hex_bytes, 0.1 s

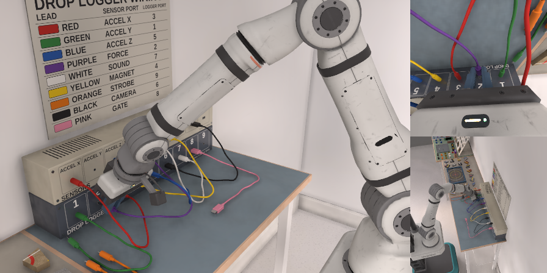R -207 474 734, -43 84 31, -58 0 -81, 13. Camera 1340, 0 39 92, 100 0 0

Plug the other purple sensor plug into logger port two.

7D780181D800800800FF3
